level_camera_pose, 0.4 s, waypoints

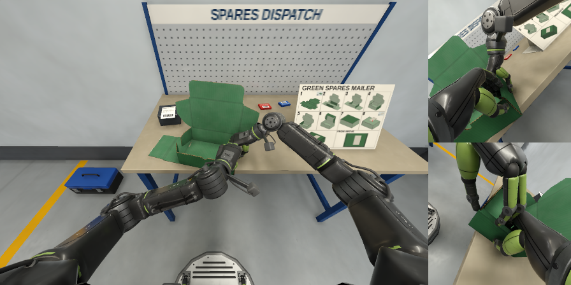R 98 496 406, -3 100 0, -99 -3 15, 16, tips 17 36 122, 19 67 125, 3 67 125, -12 65 121, -27 65 109. L 81 446 345, 19 88 44, -35 47 -81, 41, tips 15 -18 124, 21 -74 126, 4 -74 126, -12 -74 122, -27 -77 109. Base. Head 0 45. Camera 532, 0 71 70, 100 0 0
R525624352497600500401497515016t500500500i500500500m500500500r500500500l500500500 L520612336519588544465547419041t500500500i500500500m500500500r500500500l500500500 B500500500 E500500

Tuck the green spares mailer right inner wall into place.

R525624352497600500401497516001t505535481i501474490m501490496r500495499 L519611337519588544465547419039t500498500
